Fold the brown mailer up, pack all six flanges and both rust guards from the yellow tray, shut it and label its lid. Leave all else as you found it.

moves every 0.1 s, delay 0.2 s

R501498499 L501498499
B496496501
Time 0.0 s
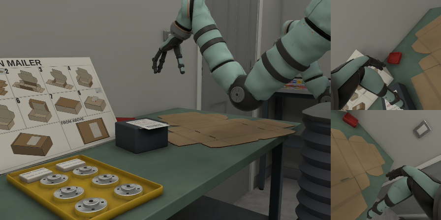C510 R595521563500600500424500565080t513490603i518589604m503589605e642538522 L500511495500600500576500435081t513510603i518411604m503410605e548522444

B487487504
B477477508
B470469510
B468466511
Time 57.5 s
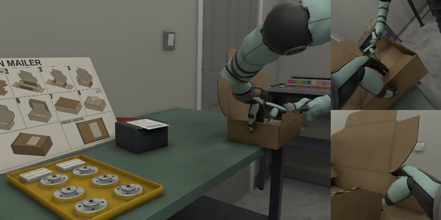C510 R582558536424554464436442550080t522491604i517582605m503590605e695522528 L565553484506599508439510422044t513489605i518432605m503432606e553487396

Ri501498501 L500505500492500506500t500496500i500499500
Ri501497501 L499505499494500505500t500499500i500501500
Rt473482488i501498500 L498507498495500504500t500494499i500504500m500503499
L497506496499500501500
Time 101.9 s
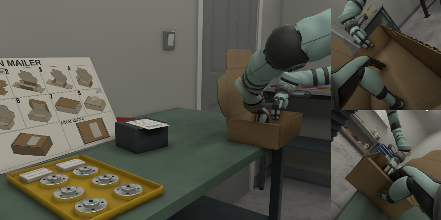C510 R598555528477593470443463427009t513530603i517551605m503552604e685507537 L575564498501600502446502416081t513510602i518413605m503407605e559495410

R497508496516500487500t505530484i500486494 Lm502519502
R498510497515500488500t504529485 Lm502520502
R498512497514500489500
R499514498512500490500i498485494m501495499 Lm502520502
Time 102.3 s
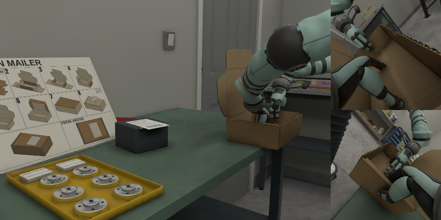C510 R597556527497600497439496421008t513529604i518549604m503551603e680499540 L575564497501600502446503416081t513510602i518413605m503408605e559495410

R499514498510500491500
R500515499509500492500
R500515501
R500514502502500497500 Lt502497501
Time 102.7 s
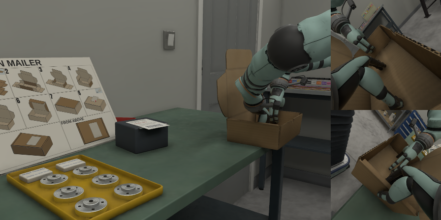C510 R597557526512598516440520423010t512526604i515547602m504550603e673493540 L575564497501600503446503416081t512509602i518412605m503410605e559496410

Lm502518502
hold
L498510497t503497501
R502513503496500502500
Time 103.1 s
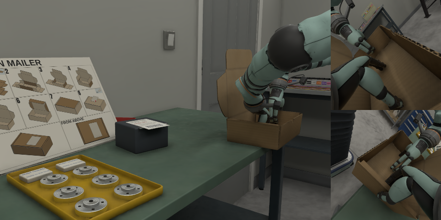C510 R597557526514597519441523423010t512525604i515547602m504549602e672493539 L575564497501600503446503416081t511509602i518412605m503411605e559496410

R502513504490500507500 Lm502517502
R502512504487500509500e516516500
R502511504486501509500 Lt503497500m502516502
R501512502494500503500
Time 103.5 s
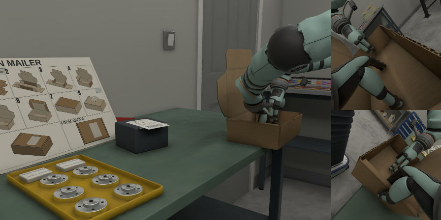C510 R597557526506599509439511421009t512526604i515547602m504548602e675495540 L575564497501600503446503416081t512509602i518412605m504412605e559496410

R499513499506500495500 Lt504497500
R497511496513500490500i502486494m500496498
R497511496514500488500 Lm501514503
R497511497510500491500 Lm501513503
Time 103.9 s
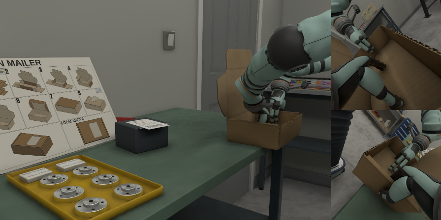C510 R597559527505600507439509421004t513531602i515547603m504548602e677497540 L575564497501600503446503416081t513509602i518412605m505413605e559496410

Rt504529486 Lt502498501
Lm501513502
Lm500512502
hold
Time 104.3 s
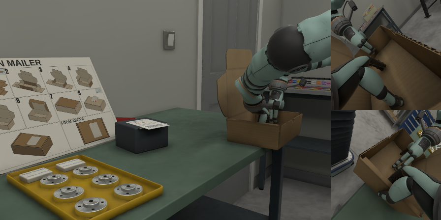C510 R597559527514597519440523423004t513528603i515544602m504546601e672493539 L575564497501600503446504416081t513508602i518412605m504412606e559496410

R500509500 L499510496
L499507496m500510501
R500507501 L499500497
R500506500 L499486498m501510501
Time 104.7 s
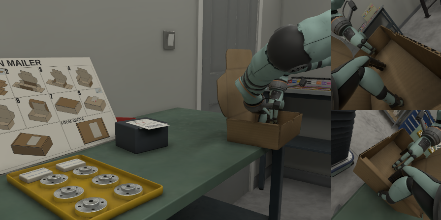C510 R597559527514597519440523423004t513528603i515544602m504546601e672493539 L575564497501600503446503416081t513508603i518412605m504412606e559496410

R500504500 L499469498t499502501m501507501
R500502500 L498453497t498503500m500494499
R501501500 L495448493500498500500t498503500m499490498e487463490
R502500500 L486457483500493500500m499490498e487466479
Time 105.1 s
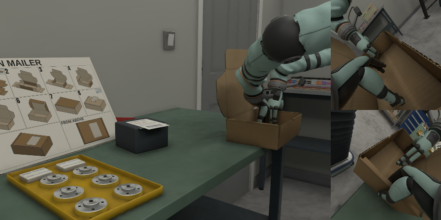C510 R596559527514597518441523423004t513529603i515545602m504547601e672493540 L574555496501600501446501416079t514508604i518412605m504421607e557491409

R501500500501500501500 L477468472499488500500
R500500500 L468478462499485500500
R496500500500501500500t504528486i502485493m500495498 L463484456499483500500
R487500501500503499500 L461487455499482500500
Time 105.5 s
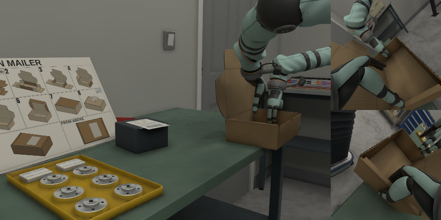C510 R596559527513597519440523423004t513530603i514546603m504548602e672492540 L567538488500600501457501410081t513510603i518412605m503411605e551476399

R478500503500504499500 L464489461499484499500
R471501504501504500500 L475493473499489499500
R468501505501505501500 L486496485499493500500
R468501506501506500500 L495498494
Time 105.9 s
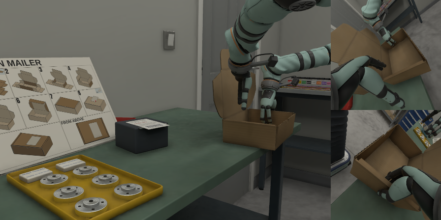C510 R587559528515597517437523426004t515530604i521545603m504549603e663493534 L550533469500600501482501402081t513510603i518412605m503411605e550468377

R472501505501505500500
R481501503 L501499500
R490501502501502500500m500492497
hold
